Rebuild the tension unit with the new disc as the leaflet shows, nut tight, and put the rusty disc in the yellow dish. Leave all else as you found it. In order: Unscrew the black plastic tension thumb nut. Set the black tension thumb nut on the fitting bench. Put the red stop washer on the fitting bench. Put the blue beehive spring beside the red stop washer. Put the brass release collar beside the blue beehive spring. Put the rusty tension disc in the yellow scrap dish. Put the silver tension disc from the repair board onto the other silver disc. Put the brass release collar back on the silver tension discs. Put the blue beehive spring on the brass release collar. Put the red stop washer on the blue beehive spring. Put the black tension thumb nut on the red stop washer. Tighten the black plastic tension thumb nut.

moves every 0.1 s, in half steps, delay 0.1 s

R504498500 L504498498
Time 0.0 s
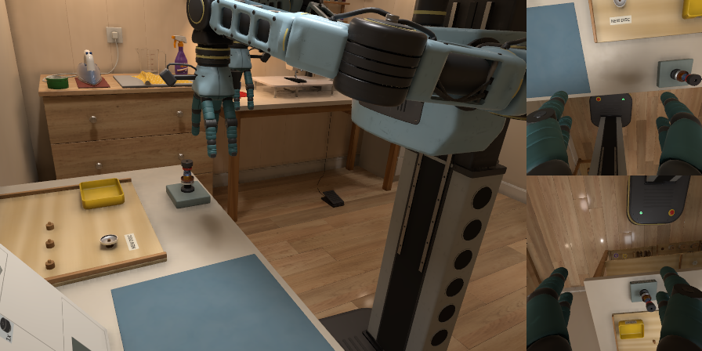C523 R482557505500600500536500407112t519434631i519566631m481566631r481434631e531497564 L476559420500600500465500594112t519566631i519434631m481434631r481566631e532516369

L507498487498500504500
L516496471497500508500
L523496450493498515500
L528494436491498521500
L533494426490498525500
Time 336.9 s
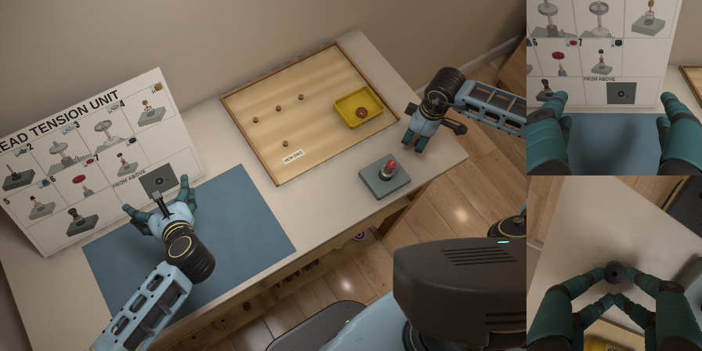C566 R597761398500600500452500413021t519482630i519519631m481506627r481494627e653689348 L447728342458557571586500551112t519566631i519434631m481434631r481566631e435688236

R500470498
R500476498
hold
hold
hold
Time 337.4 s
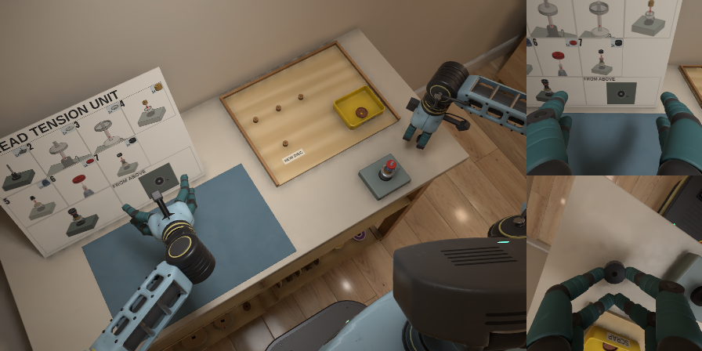C566 R597756398500600500451500413021t519482630i519519631m481506627r481494627e654688348 L447728342458557571586500551112t519566631i519434631m481434631r481566631e435688236

hold
R500492496
R498484496i500476490
R496474492
R494466490
R490458488
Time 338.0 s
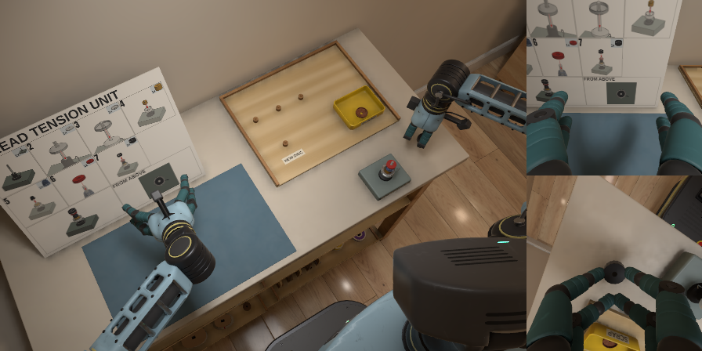C566 R597754398500600500451500413021t519482630i519519631m481506627r481494627e654687348 L447728342458557571586500551112t519566631i519434631m481434631r481566631e435688236

R488454486
R482450482
R478450478
R472452472
R466452470
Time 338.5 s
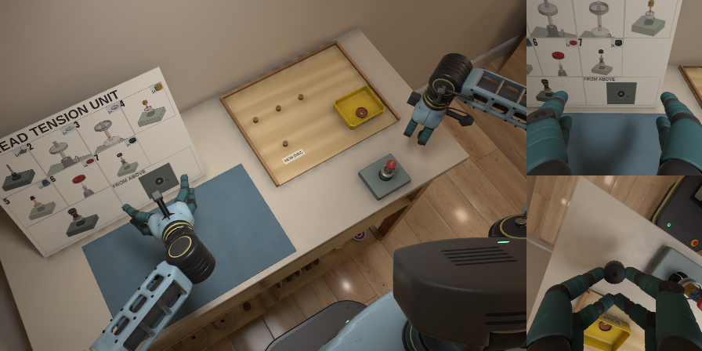C566 R594746395500600500452500413021t519482630i519519631m481506627r481494627e654685348 L447728342458557571586500551112t519566631i519434631m481434631r481566631e434688236

R460454464
R452456460
R448462456
R446470454
R448480452
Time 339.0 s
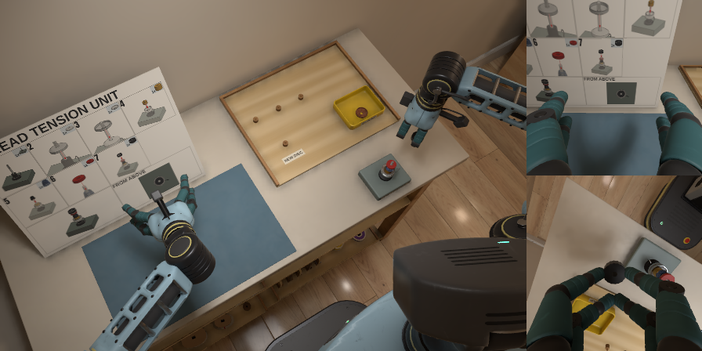C566 R587737389500600500451500413021t519482630i519519631m481506627r481494627e652686350 L447728342458557571586500551112t519566631i519434631m481434631r481566631e435688236

R450486452
R456492454
R460494456
R466498460
R470502466e484506512
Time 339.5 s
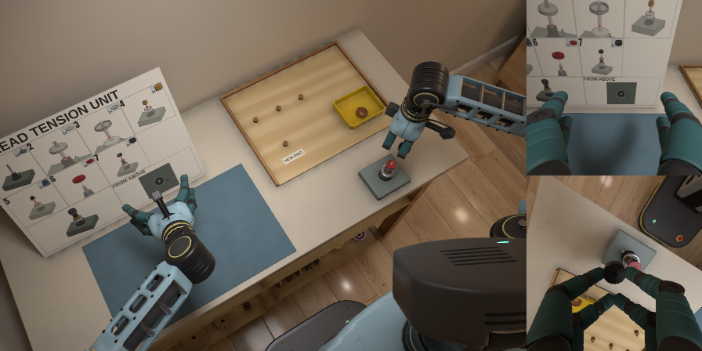C566 R577735380500600500452500413021t519482630i519519631m481506627r481494627e648689353 L447728342458557571586500551112t519566631i519434631m481434631r481566631e435688236

R476506474
R482508480
hold
R496504492
hold
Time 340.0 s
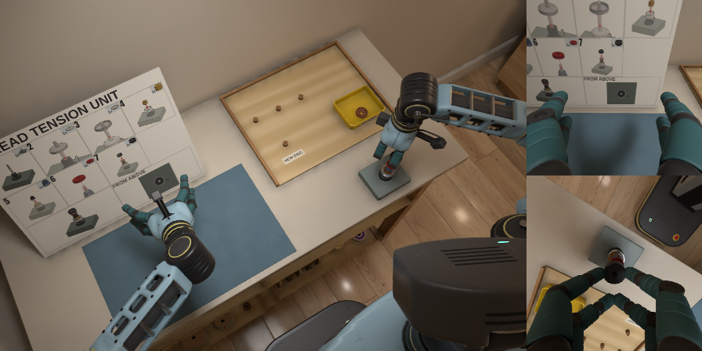C566 R572736375500600500452500413021t519482630i519519631m481506627r481494627e646690355 L447728342458557571586500551112t519566631i519434631m481434631r481566631e435687236

hold
hold
R500502498
R500504498
R500506498
hold
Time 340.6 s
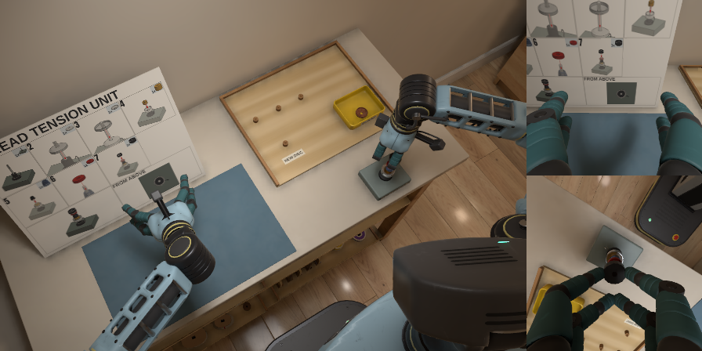C566 R572736375500600500452500413021t519482630i519519631m481506627r481494627e646690355 L447728342458557571586500551112t519566631i519434631m481434631r481566631e435687236

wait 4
R500500498
R500502500
hold
R500504500
hold
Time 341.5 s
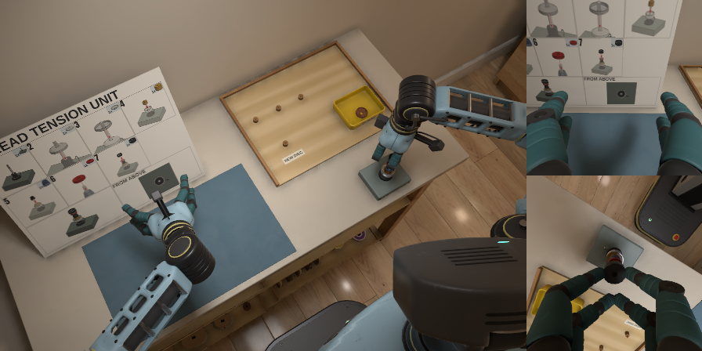C566 R572737375500600500451500413021t519482630i519519631m481506627r481494627e646691355 L447728342458557571586500551112t519566631i519434631m481434631r481566631e435687236

R500504500
hold
R500504498
hold
R500502498
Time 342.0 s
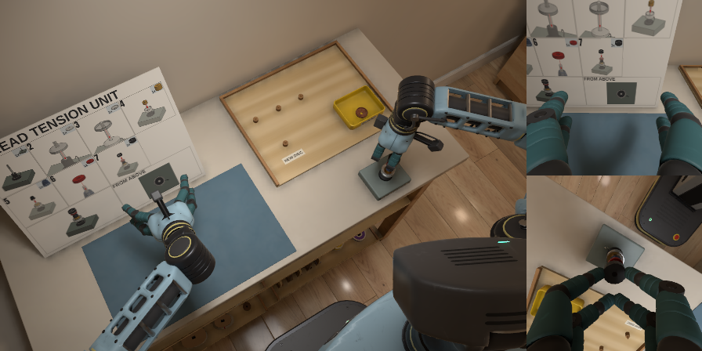C566 R572738375500600500451500413021t519482630i519519631m481506627r481494627e645691355 L447728342458557571586500551112t519566631i519434631m481434631r481566631e435687236

R500502498
R502504498
hold
R502504498
R500504500t500513496i500475489
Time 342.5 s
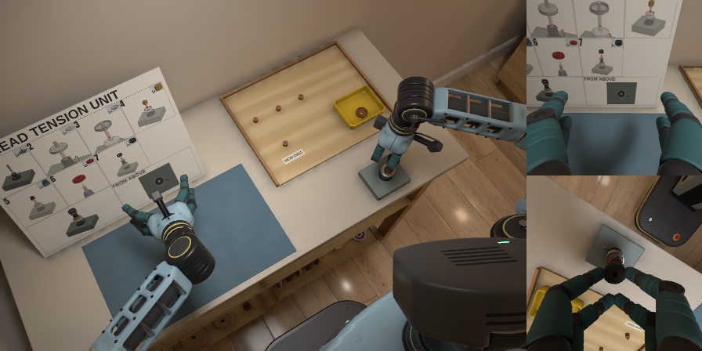C566 R572739375500600500451500413021t519482630i519519631m481506627r481494627e646691355 L447728342458557571586500551112t519566631i519434631m481434631r481566631e435687236

R500504500
R500504498
R500504498
R500504500
R500504500
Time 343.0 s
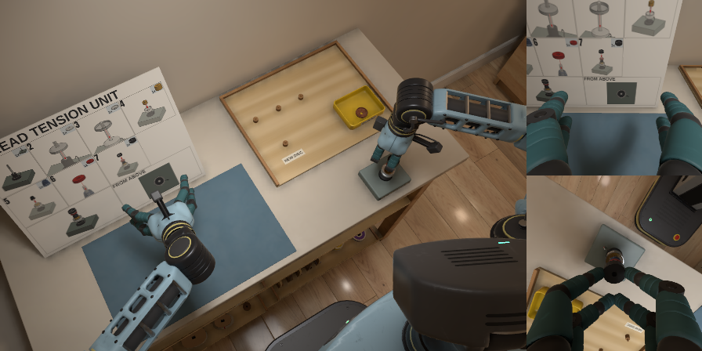C566 R572740375500600500451500413021t519481631i519519631m481506627r481494627e646691354 L447728342458557571586500551112t519566631i519434631m481434631r481566631e435687236

R500500500
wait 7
R500502500502502500500
R502502500502508500500
R502502502500516500500
R504502504500526500500
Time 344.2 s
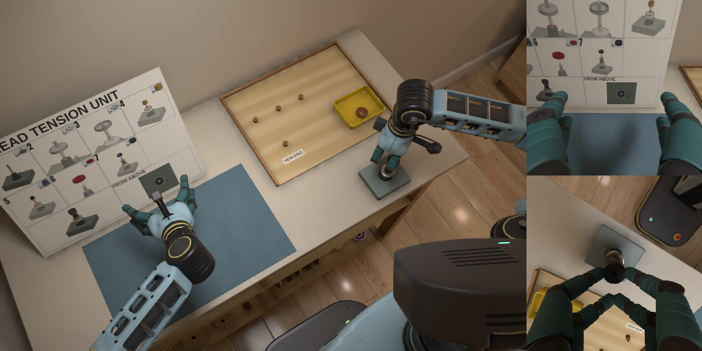C566 R572740375500600500451500413021t519481631i519519631m481506627r481494627e646692354 L447728342458557571586500551112t519566631i519434631m481434631r481566631e435687236

R504502504500536500500
R506502506500544500500
R506502506500550502500
R508502506500552502500
R508502506500554500500
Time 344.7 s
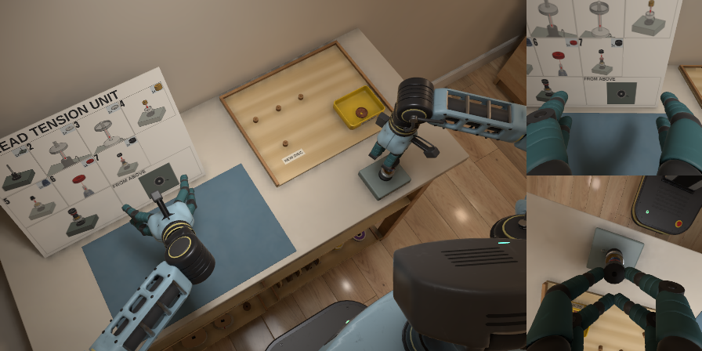C566 R573740376500600500432500426021t519481631i519519631m481506627r481494627e646692354 L447728342458557571586500551112t519566631i519434631m481434631r481566631e435687236

R508502506500554500500
R510502506500556500500
R510500504502556500500
R510502504502554500500
R510502502500552500500
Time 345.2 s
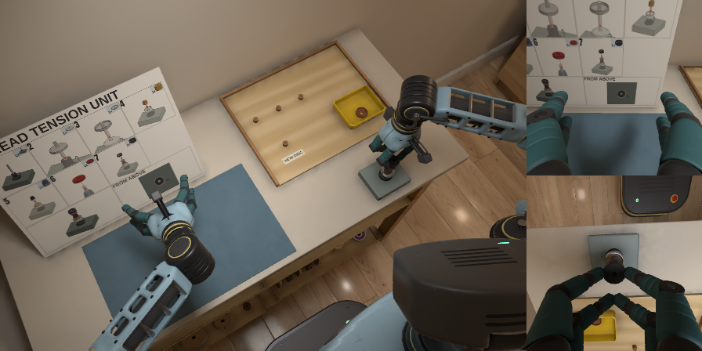C566 R574740377500600500411500455021t519481631i519519631m481506627r481494627e647691354 L447728342458557571586500551112t519566631i519434631m481434631r481566631e435687236

R510502502500548500500
R508502502500540500500
R506502500500530500500
R506502500500520500500
R504502500
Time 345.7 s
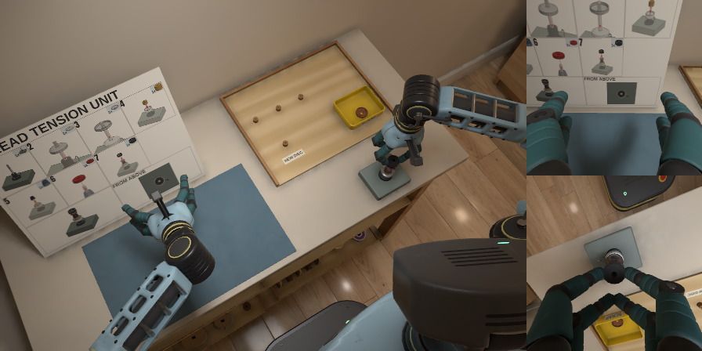C566 R576740377500600500401500483021t519481631i519519631m481506627r481494627e648691353 L447728342458557571586500551112t519566631i519434631m481434631r481566631e435687236

hold
hold
hold
R502500500
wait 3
Rt500511496i500480492m500493496r500507496
Rt500504499i500492498m500497499r500503499
Rt500499500i500501500m500501500r500499500
Rt500497500i500503500m500503500r500497500
Rt500495500i500504500m500505500r500495500
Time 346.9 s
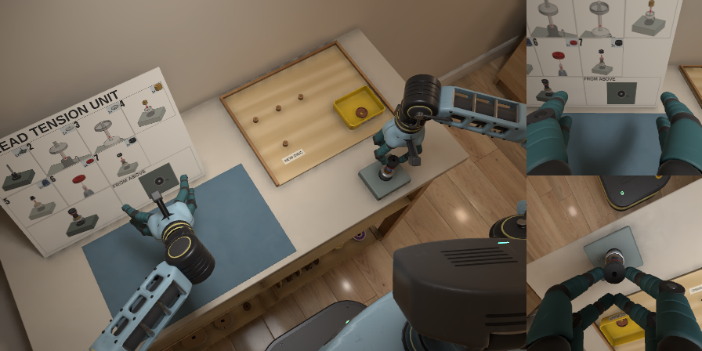C566 R576740377500600500401500488024t519480631i519520631m481506627r481493627e648691353 L447728342458557571586500551112t519566631i519434631m481434631r481566631e435687236

R500500498t500493500i500506500m500513502r500488502
Rt500497500m500514503r500487503
Ri500501500m500512503r500489503
Rr500493502
Rm500504502r500496502
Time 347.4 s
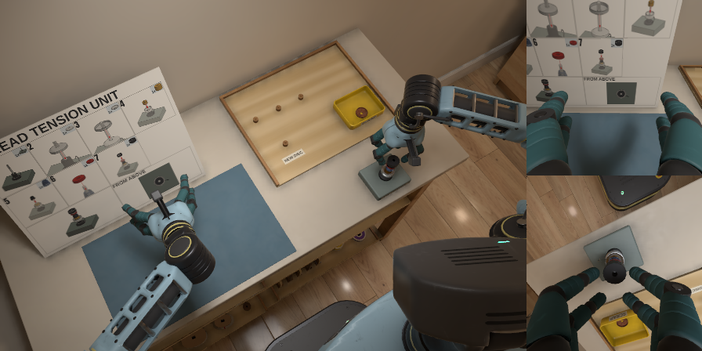C566 R576740377500600500401500488036t519475631i519527631m481520630r481480629e648691353 L447728342458557571586500551112t519566631i519434631m481434631r481566631e435687236

R500498498500498500500m500503501r500497501
R500500498500486500500
R496500498500470500500
R494500496502446500500
R490500496502424500500
